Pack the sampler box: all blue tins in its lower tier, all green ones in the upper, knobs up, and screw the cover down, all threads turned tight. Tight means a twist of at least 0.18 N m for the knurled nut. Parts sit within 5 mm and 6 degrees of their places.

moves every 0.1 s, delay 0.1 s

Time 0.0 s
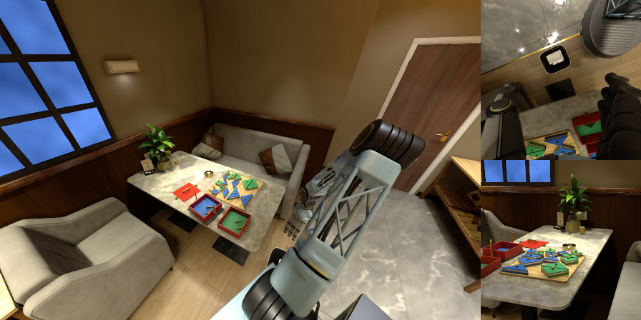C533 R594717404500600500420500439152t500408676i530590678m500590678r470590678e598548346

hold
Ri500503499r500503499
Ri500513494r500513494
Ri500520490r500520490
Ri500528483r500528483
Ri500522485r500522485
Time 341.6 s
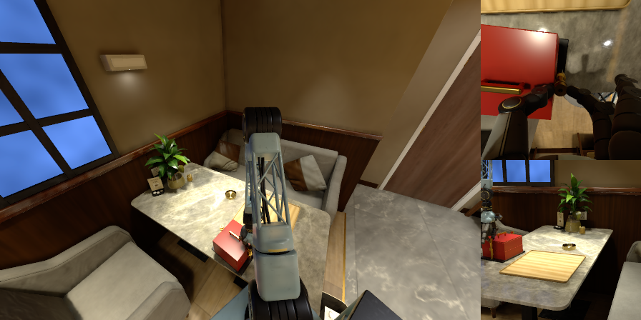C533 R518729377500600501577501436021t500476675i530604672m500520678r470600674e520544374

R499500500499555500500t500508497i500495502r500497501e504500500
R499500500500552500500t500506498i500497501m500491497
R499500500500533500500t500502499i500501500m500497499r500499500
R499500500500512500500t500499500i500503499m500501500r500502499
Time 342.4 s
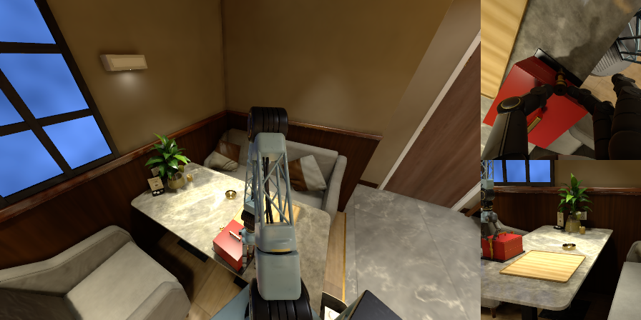C533 R517729377500600500497500400024t500474676i530600674m500521678r470597675e524544375

Rt500495500m500505500
Rt500496500i500504498r500504498
Rt500499500i500514492m500503500r500514492
Ri500516490m500502500r500520488
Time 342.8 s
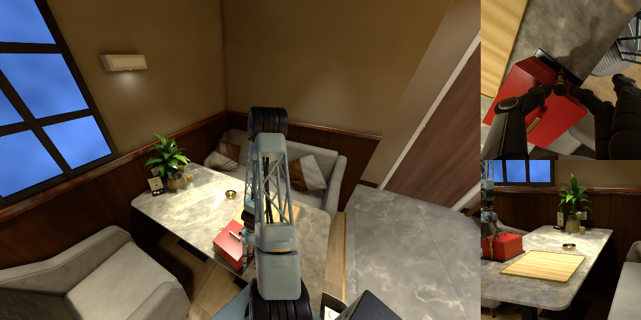C533 R517729377500600500497500400033t500470676i530602673m500526678r470600674e524544375

Ri500516488r500519487
Ri500510491r500513490
Ri500510492r500508494
Ri500508493r500505496
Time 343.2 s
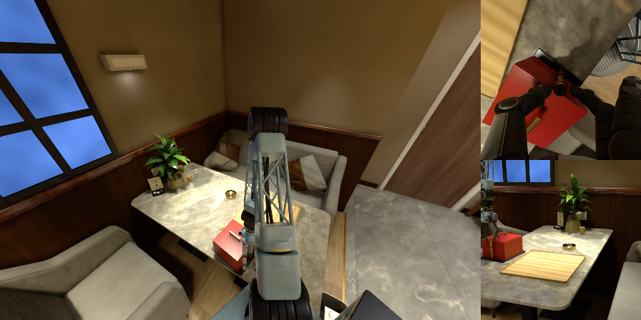C533 R517729377500600500497500400033t500470676i530616664m500527678r470621660e524544375

Ri500507494
R500500500500497500500
R500500500500492500500i500505496
R500500500500478500500i500502498
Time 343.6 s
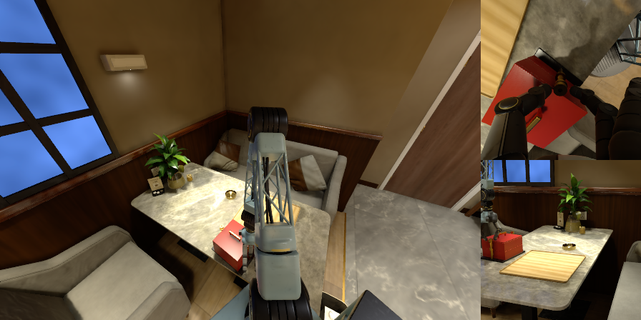C533 R517729377500600500498500400033t500471676i530622659m500527678r470624657e524544375

R500500500500464500500
R500500500500453500500
R500500500500447500500
R501500500500444500500
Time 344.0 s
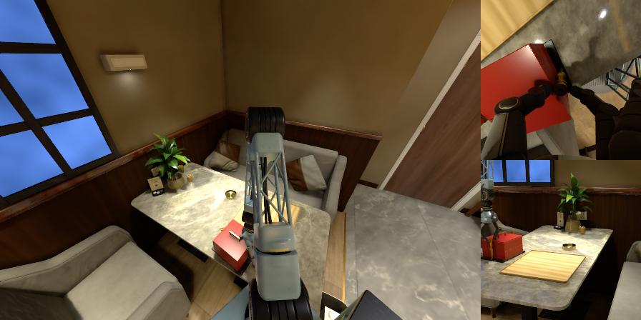C533 R517729377500600500552500415033t500471676i530624657m500527678r470624657e522544375

R501499500500444500500
R500499500500445500500
R500500500501445500500
R500500500501444500500
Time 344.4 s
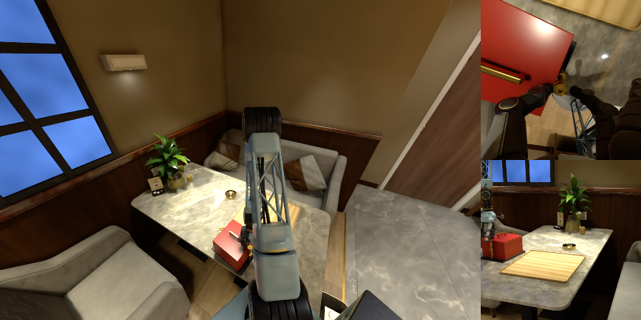C533 R518729377499600500595500470033t500471676i530624657m500527678r470624657e519544374

R500500500500444500500e489500499
R500499501500445500500
R500500501500442500500
R500500500500442499500
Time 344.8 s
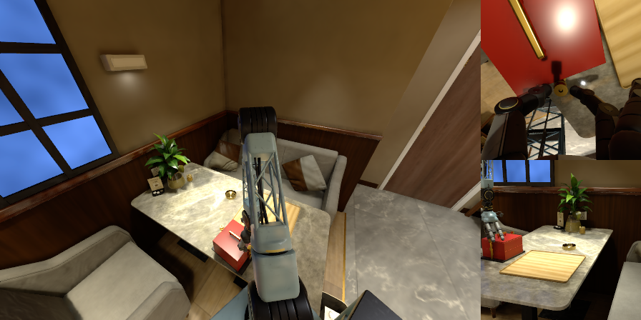C533 R517729378499600500582501557033t500471676i530624657m500527678r470624657e516544374

R500500500500444499500t500501500m500498500
R499499500500444500500t500504500m500495500
R500500500500449500500
R501500500500470500500t500504500m500495500
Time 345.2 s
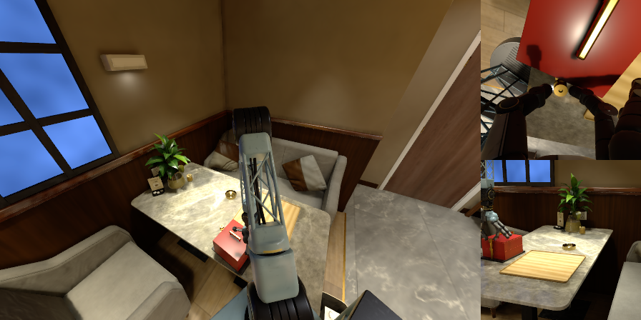C533 R517729378500600500515500599029t500472676i530624657m500524678r470624657e512544373

R500500500500496500500t500504500m500496500
R500500500500521500500t500501500m500497499
R501500500500537500500t500504498i500496503m500493497r500496503
R500500500500548500500t500507497i500493506m500487495r500493506
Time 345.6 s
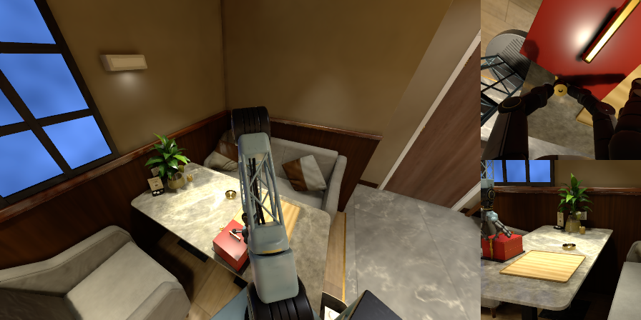C533 R517729378500600500516500599023t500475676i530624657m500522678r470624657e510544373

R500500500500554500500t500509497i500492506m500486495r500492506
R501500500500556500500i500492506r500492506
R501500500500556500500i500492506r500492506
R500499499500556500500i500492505r500492505
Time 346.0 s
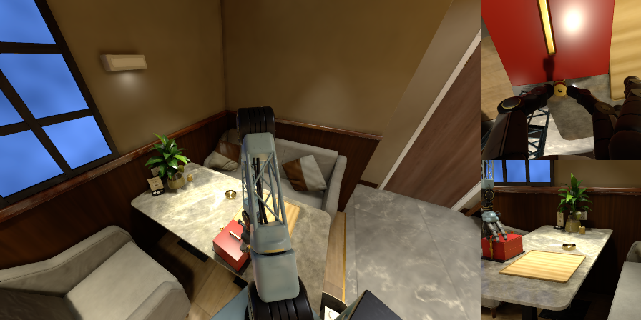C533 R518729378500600500581500559021t500476675i530615665m500520677r470615665e515544374

R500499499500556500500i500492505r500492505
R500500500500556500500i500492505r500492505
R500500500500556500500i500492505r500492505
R500500500500555501500i500492505r500492505e507500501
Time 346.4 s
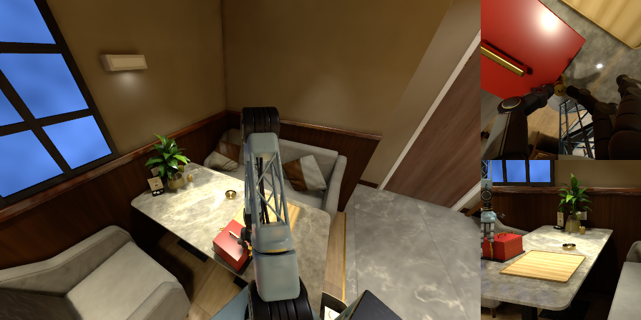C533 R518729377500600500598500481021t500476675i530605671m500520677r470605671e518544374

R500500500500555501500i500492504r500492504
R500500500500560500500
R499499500500561500500
R499499500500557500500i500497501r500497501
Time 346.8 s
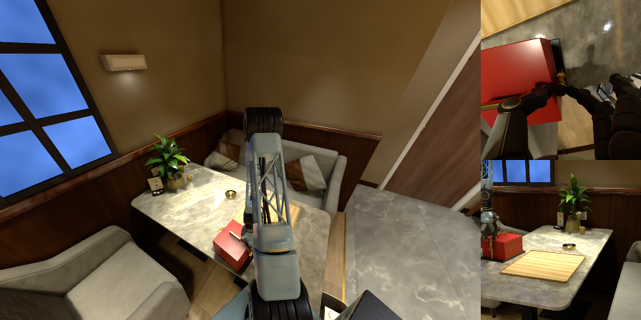C533 R518729377500600500555500416021t500476675i530597675m500520677r470597675e520544375

R500500499500553500500t500507498i500499501m500490497r500499501
R500500500500534500500t500502499i500501500m500497499r500501500
Rt500499500m500501500
Rt500499500
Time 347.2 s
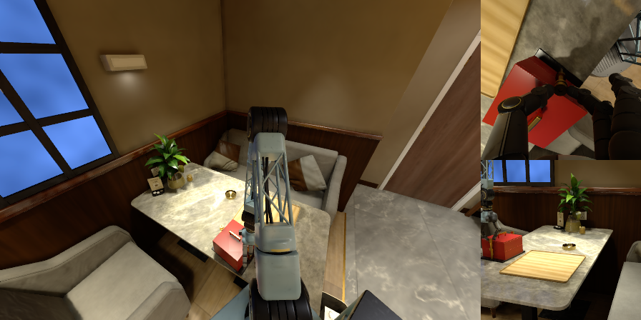C533 R517729377500600501497501400022t500476675i530596676m500521678r470596676e523544375

Rt500499500m500501500
Rt500498500
Rt500496500m500503500
Rt500496500
Ri500503498m500503500r500503498
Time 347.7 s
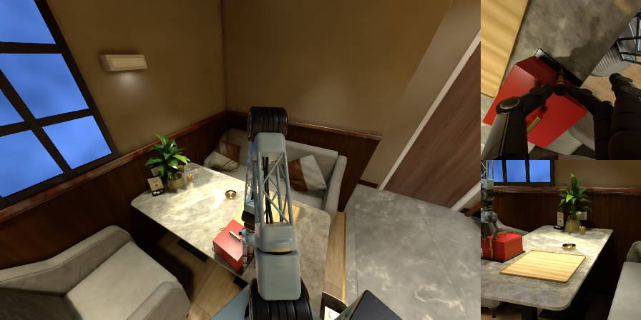C533 R517729377500600501497501400027t500473675i530597676m500523678r470597676e524544375

Rt500499500i500515491m500503500r500515491
Ri500520488r500520488
hold
Ri500514490r500514490
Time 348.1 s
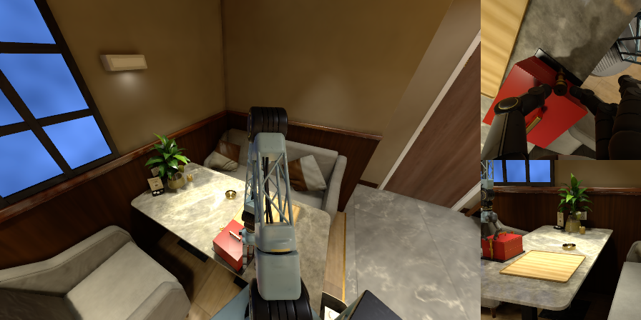C533 R517729377500600501497501400033t500471675i530609669m500527678r470609669e524544375

Ri500509493r500509493
Rr500506494
Ri500503497r500503497
R500500500500498500500i500502498r500503497
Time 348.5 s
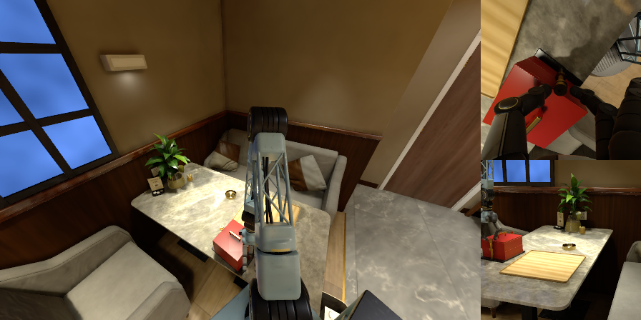C533 R517729377500600501497501400033t500471675i530623659m500527678r470621660e524544375

R500500500500492500500t500500501i500503497
R500500500500478500500i500504496
R500500500500464500500r500505496
R500500500500453500500
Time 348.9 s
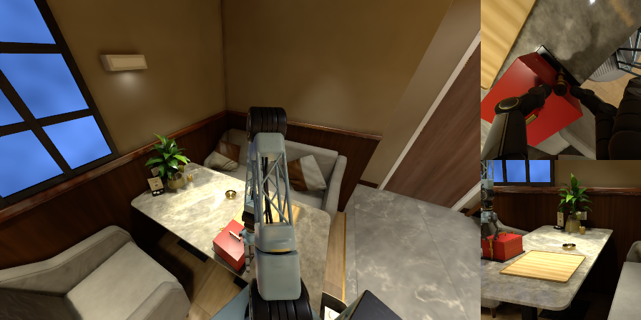C533 R517729377499600500519501402033t500470676i530622659m500527678r470622660e523544375

R500500500500447500500i500504496r500503497
R500500500500444500500
R500500500500444500500
R501500500500444500500
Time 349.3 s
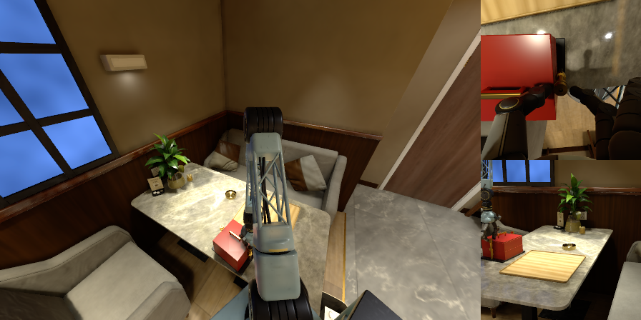C533 R518729377499600500582501443033t500470676i530622660m500527678r470625656e520544374

R501500500501444500500
R500500500501445500500
R500499500500445499500
R500499501500445499500
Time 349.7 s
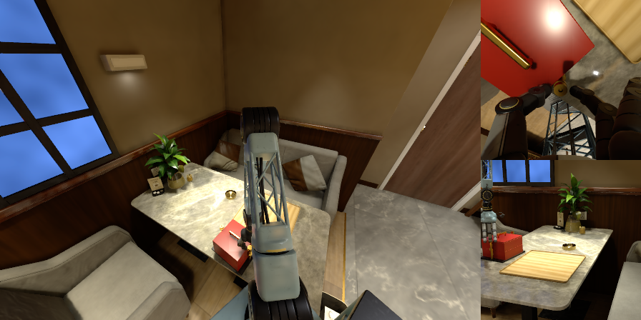C533 R518729377499600500598501520033t500470676i530622660m500527678r470625656e518544374

R499500501500444500500
R500501501500444500500
R500501500500445500500t500503500i500503497m500499500e485501499
R499500500500445500500t500506500m500495500
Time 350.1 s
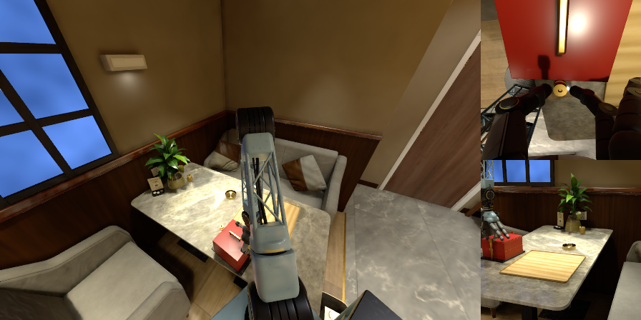C533 R517729378500600500553500585033t500471676i530622660m500527678r470625656e514544374

R499500500500447500500
R500500500501468500500t500505500m500495500
R500500500500495500500t500502499m500499499r500499501
R500500500500520499500t500505498i500502498m500495498r500497503
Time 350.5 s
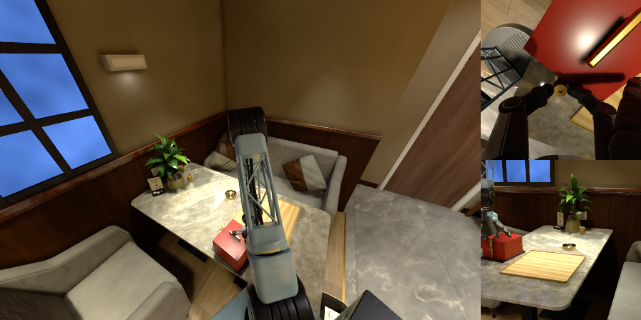C533 R517729378499600500498500600024t500475676i530621660m500522678r470625656e508544373

R502500500500537500500t500508497i500498501m500490496r500493506
R501500500500548500500t500510497i500494505m500487496r500493506
R500499500500554500500i500493505r500492506
R500499500500557500500t500510497i500495504m500488496r500492506
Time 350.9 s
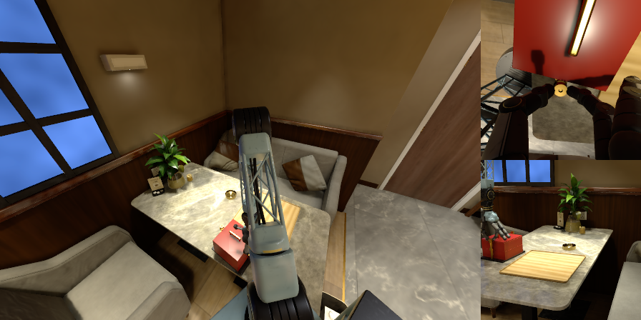C533 R517729378500600500550500587021t500476676i530615665m500520677r470619662e511544374

R500500500500557500500i500496503r500492506
R500500500500556501500i500499501r500492505
R500500499500556501500i500499500r500492505
R501500499500556500500r500492505
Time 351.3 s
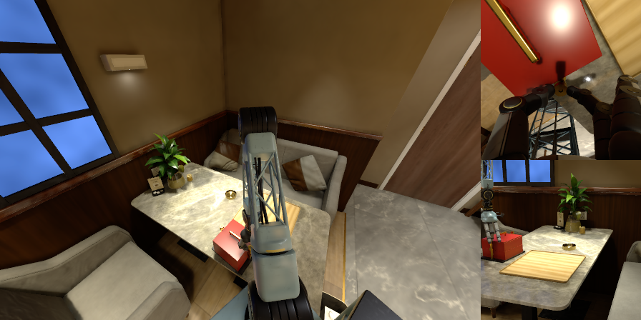C533 R518729378499600500597501522021t500477676i530609670m500521677r470609669e516544374

R500500500500556500500i500499501r500492505
R501500502500556500500i500495503r500492504
R501500500500556500500
R500501499500556500500i500498501
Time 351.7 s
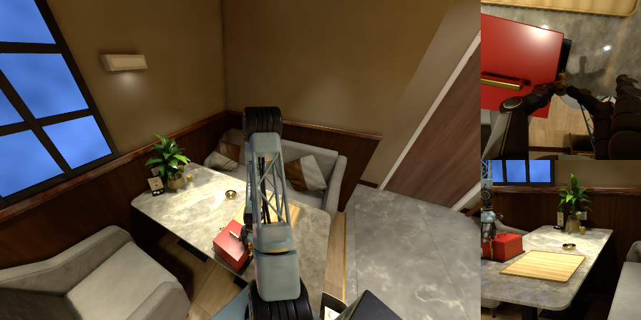C533 R518729377499600500583501445021t500476676i530605672m500521677r470599675e519544374

R500501500500556500500i500498501r500496501
R501501500500556501500e509501502
R500501500500552500500t500507498m500491498r500498501
R499502499499538500500t500502499i500501500m500496499r500502500
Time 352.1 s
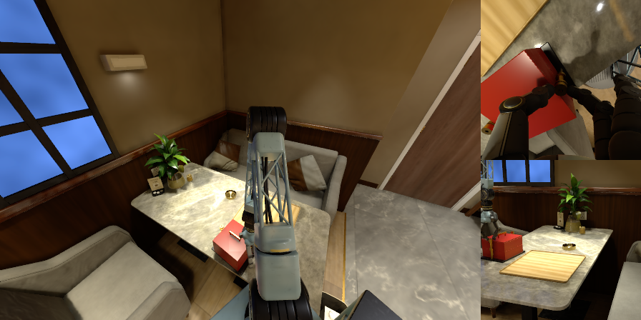C533 R518729377499600501522501402020t500477676i530603673m500521677r470594676e522544374

Rt500499500m500501500r500503499
hold
Rt500499500i500500499m500501500
Rt500499500i500499500m500501500
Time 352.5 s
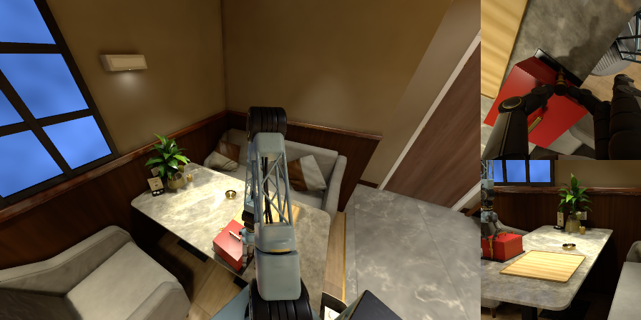C533 R517729377500600500496500400023t500476676i530604673m500522677r470597675e523544375

Rt500497500i500500499m500503500
Rt500496500m500504500
Rt500496500m500502500
Ri500505497m500501500r500506497
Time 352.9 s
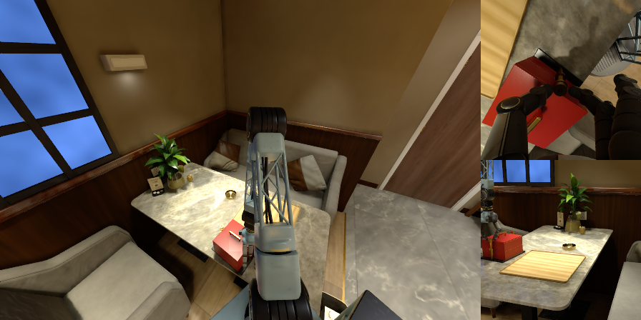C533 R517729377500600500497500400029t500472676i530603672m500525677r470597675e523544375

Ri500513492m500501501r500515491
Ri500515490m500502501r500516490
Ri500513490r500516489
Rr500512492
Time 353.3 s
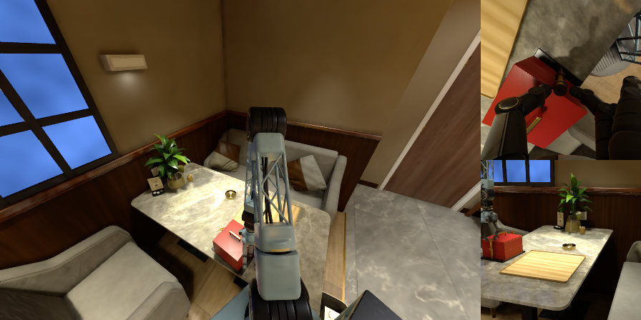C533 R517729377500600500497500400033t500470676i530617664m500526678r470611667e523544375

Ri500508493r500509494
R500500500500498500500i500509492m500501500r500506495
R500500500501487500500i500508493
R500500500501474500500i500504496r500503497
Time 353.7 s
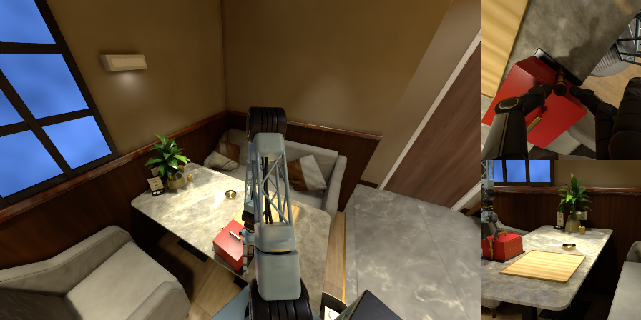C533 R517729377500600500500500400034t500470676i530623659m500527678r470622660e523544375

R500500499500465500500i500502498r500505496
R500500499500463500500
R500500500500464500500r500503497
R501500500500468500500t500502500m500498500
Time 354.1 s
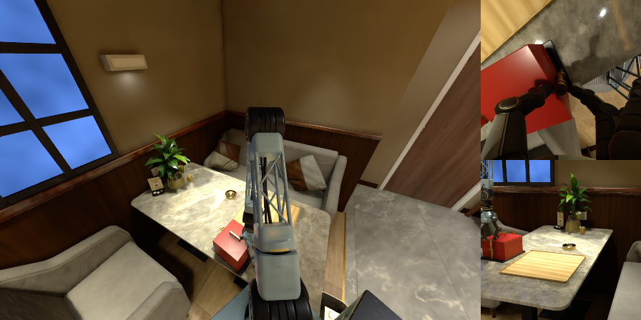C533 R518729377499600500547501412034t500470676i530625657m500527678r470625657e522544375

R500500500500480500500t500505500m500495500
R500500500500492500500
Rt500505500m500495500
Rt500505500m500495500
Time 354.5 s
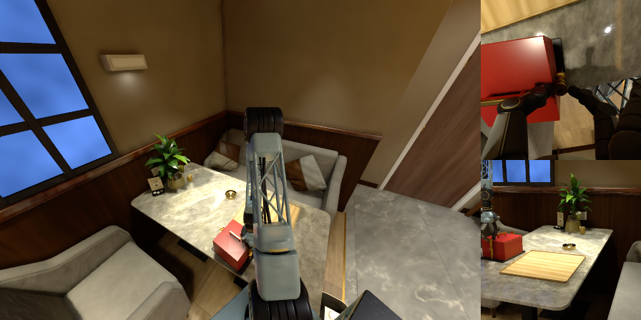C533 R518729377499600500568501427026t500474676i530625656m500523678r470625657e521544375

Rt500500499m500495500
Rt500501500m500499500
Rt500509497i500496503m500488495r500496503
Rt500518493i500493506m500476489r500493506
Rt500523490i500493506m500468484r500493506
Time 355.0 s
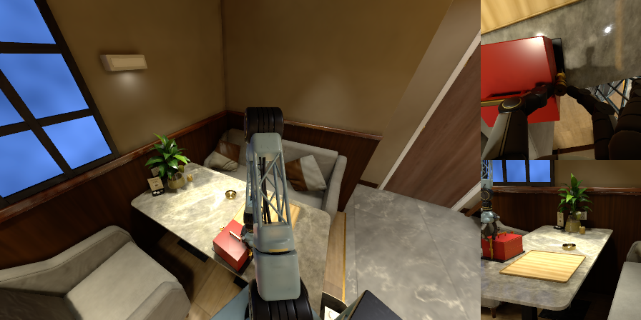C533 R518729377499600500567501426021t500476676i530623658m500520678r470623658e521544375

R500500500500504500500t500522491i500492506m500469485r500492506
R500499499500522500500i500492506r500492506
R500499499500541500500i500492506r500492506
R500500499500551500500i500492505r500492505
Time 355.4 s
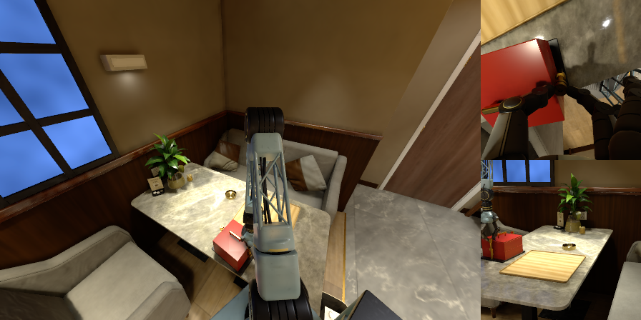C533 R518729377499600500551501414019t500477675i530614666m500519677r470613666e521544375

R500501500500550500500t500516494i500495503m500476490r500495503
R500500500499533500500t500506498i500501499m500491497r500501499
Rt500499500i500506496m500499500r500506496
R502501499m500501500
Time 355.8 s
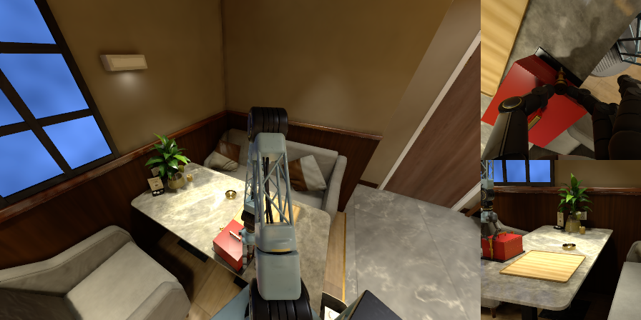C533 R517729377499600500498500400021t500476675i530609669m500520678r470609669e524544375

Ri500503498r500503498
Rt500500499m500501500
Rt500498500m500502500
Rt500496499m500504499
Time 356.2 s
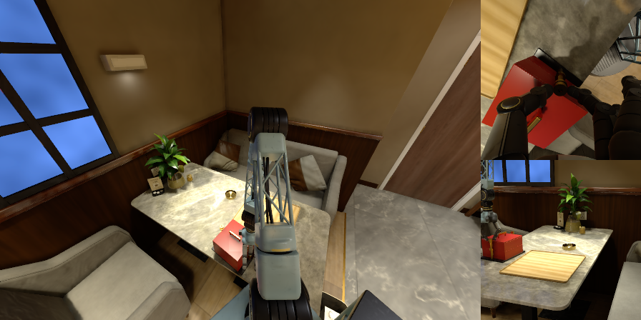C533 R517729377499600500497500400025t500474676i530613666m500522678r470613666e524544375

hold
Rt500498500m500502500
R500500500500498500500i500505496m500502501r500505496
R500500500501487500500t500500501i500508494m500502501r500508494
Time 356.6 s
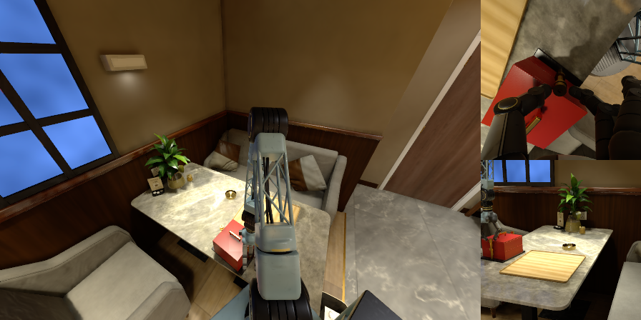C533 R517729377499600500497500400032t500470675i530613666m500525677r470613666e524544375

R500499500501474500500i500509493r500509493
R500499500500465500500i500507495r500507495
R500500500500463500500m500501500r500504496
R500500500500464500500i500502498r500502498
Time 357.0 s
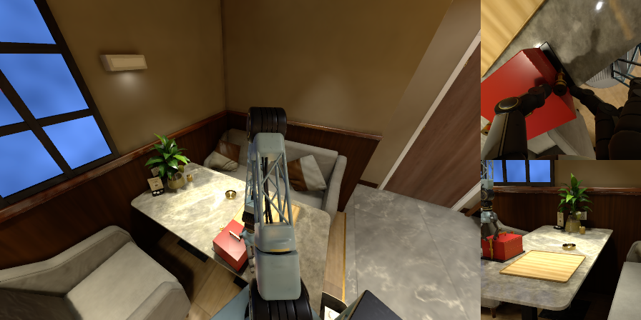C533 R518729377499600500535500406033t500470676i530623658m500527678r470624658e523544375

R500500500500468500500t500501500i500501499m500498500
R500500500500480500500t500505500m500495500r500503497
R500500500500492500500
Rt500505500m500495500
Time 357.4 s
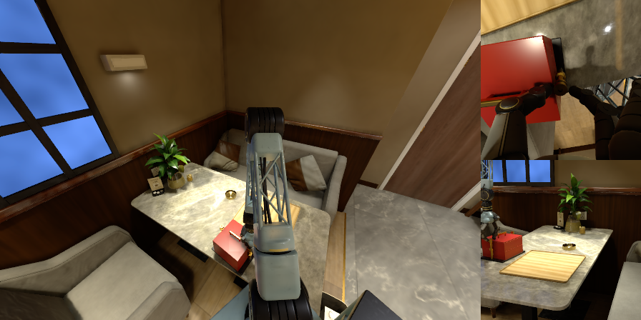C533 R518729377499600500567501426028t500473676i530625657m500524678r470620661e521544375

R500500500t500501500m500495500
Rt500499500m500495500
Rt500505499i500499501m500494498r500504496
Rt500513496i500494505m500482493r500501499
Rt500521492i500493506m500471486r500497502
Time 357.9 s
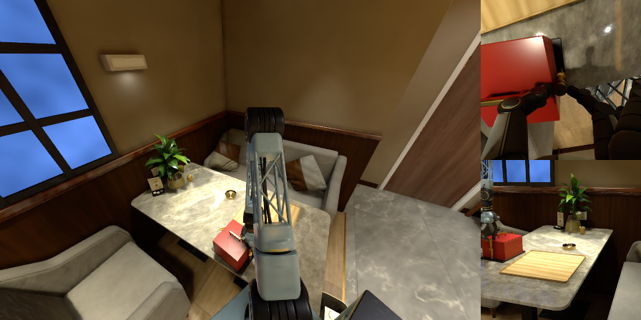C533 R518729377499600500567501426023t500474676i530624657m500521678r470620661e521544375

Rt500522491i500493506m500469485r500494505
R500500500500504500500t500522491i500492506m500468485r500494505
R500500500500522500500i500492506r500496503
R500500500500541500500i500492506r500496502
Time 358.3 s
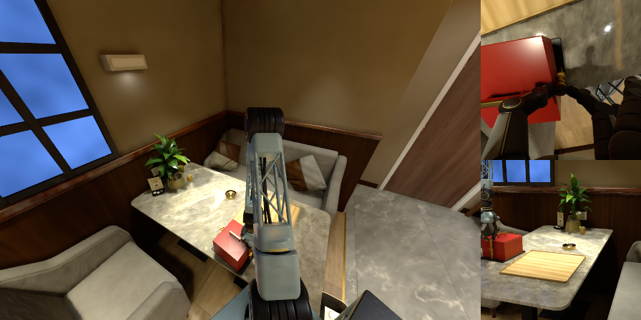C533 R518729377499600500564501423020t500476675i530615665m500520678r470612667e521544375

R501500500500551500500i500492505r500497502
R502500500500550500500i500492505r500497502
R501500500500533500500i500494504r500495503
Ri500494504r500496502
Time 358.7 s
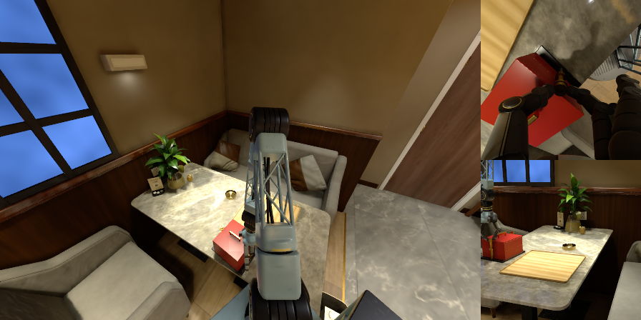C533 R517729377499600501502501400020t500476675i530606671m500520678r470608670e525545375

hold
Ri500499500r500497502
Rt500516494i500501499m500476490
Rt500506498m500491497r500499501
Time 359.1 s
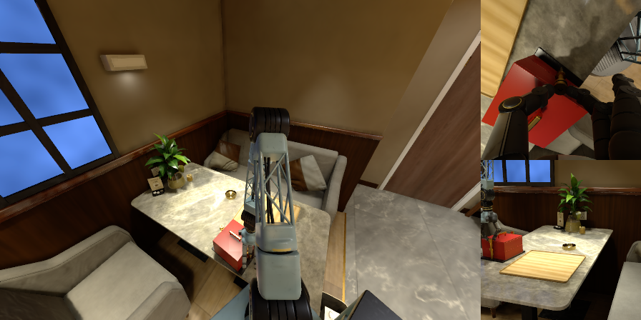C533 R517729377499600501498501400019t500477675i530601674m500519678r470604673e525545375

Rt500499500i500501500m500500501r500501499
R502500499m500501500
hold
R501499500t500500499m500500499
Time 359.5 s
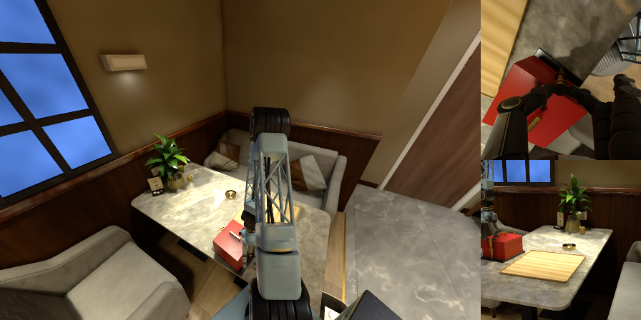C533 R517729377499600501497501400024t500474676i530603673m500521678r470604672e526544375

Rt500498499m500502499
R501496499t500495500i500507495m500506500r500507496
R500491499t500494500i500509494m500507499r500513491
R499482500500498500500t500497500i500516488m500504500r500514490
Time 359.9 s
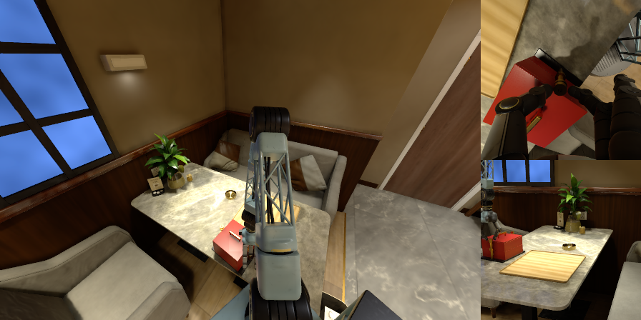C533 R518728376499600500497500400030t500471675i530605672m500525678r470608670e525544374

R498474501500494500500t500500501i500515489r500511491
R495468503500483499500i500512491r500509493
R492467506500471499500i500507494r500506495
R488477509500460499500e478482474
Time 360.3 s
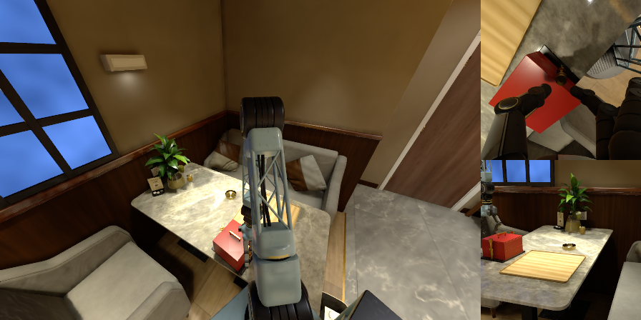C533 R516717377500600501514501401035t500470676i530623659m500528678r470622659e517535364

R488489511499454500500i500503497r500501499e490493489
R487496513499449500500r500502498e494499497
R486497513500449500500r500503497e496500499
R486498510501451500500e500501501
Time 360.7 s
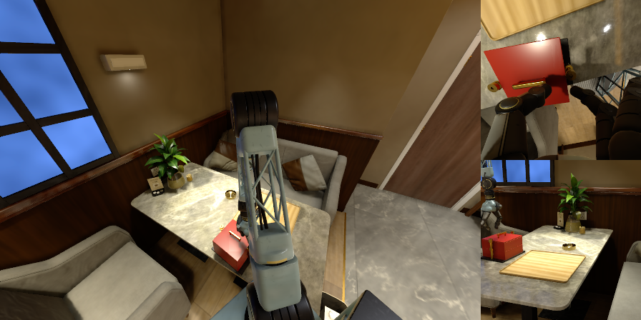C533 R511712382499600500572500431034t500470676i530622660m500528678r470622659e511530357

R487499510500451500500i500504496e502501502
R487499511500452500500r500504496e504501503
R486499511500452500500e506501503
R486498509500452500500i500504496
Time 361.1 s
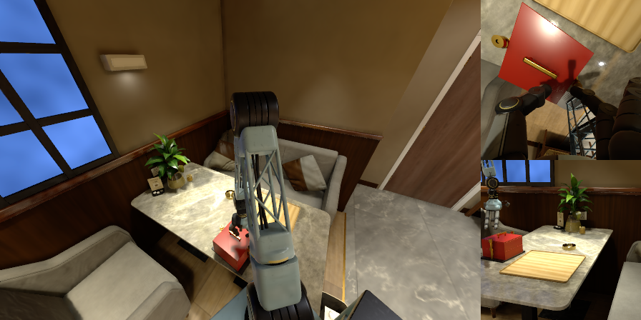C533 R505712386500600500600500494034t500470676i530622659m500528678r470622659e512530358

R486498510500452500500i500503497
R486498510500452501500
R486499510500452501500
R487498511500452500500
